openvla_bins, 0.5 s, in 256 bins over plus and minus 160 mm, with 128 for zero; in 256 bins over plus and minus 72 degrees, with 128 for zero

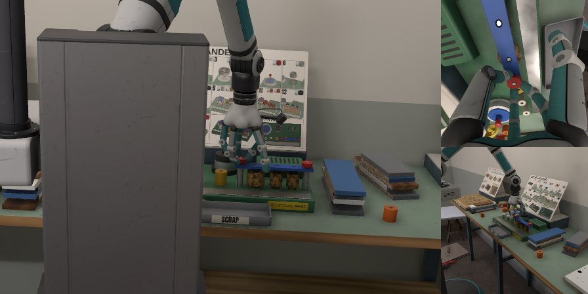R 54 29 1772, -5 95 31, -92 8 -38, 22, tips 0 -19 146, 89 -29 145, 10 16 145, -12 15 146, -89 -30 144. Base. Camera 646, 5 -95 -31

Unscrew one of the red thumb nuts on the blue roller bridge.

128 128 128 130 88 115 11 128 128 128 128 128 128 129 128 128 129 128 128 129 129 129 128 128 128
